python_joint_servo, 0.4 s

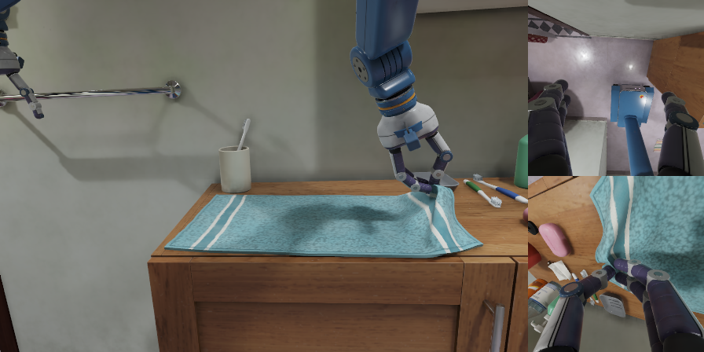R joints 141 64 84 -92 -44 -69, 506 -667 80, 17 -40 -90, 14 91 -38, 0, tips 0 -10 146, 12 5 146, -12 6 148. L joints 131 0 65 0 -65 90, 659 225 220, 0 0 -100, 0 -100 0, 126, tips 0 75 145, 12 -74 147, -12 -74 147. Torso joints 737. Camera -153 -452 267, 96 11 -25, 10 -99 -5
right.servo_j([2.466, 1.110, 1.459, -1.607, -0.775, -1.205])
right.gripper.move(0.000)
right.move_thumb(0.000, -0.010, 0.146)
right.move_index(0.012, 0.005, 0.146)
right.move_middle(-0.012, 0.006, 0.148)
left.servo_j([2.290, 0.001, 1.138, 0.000, -1.135, 1.568])
left.gripper.move(0.126)
left.move_thumb(0.000, 0.075, 0.145)
left.move_index(0.012, -0.074, 0.147)
left.move_middle(-0.012, -0.074, 0.147)
torso.move(0.737)

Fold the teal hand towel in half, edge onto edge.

right.servo_j([2.423, 1.064, 1.528, -1.739, -0.774, -1.028])
right.move_thumb(0.000, 0.023, 0.125)
right.move_index(0.012, -0.016, 0.134)
right.move_middle(-0.012, -0.023, 0.132)
left.servo_j([2.287, 0.003, 1.133, 0.000, -1.137, 1.567])
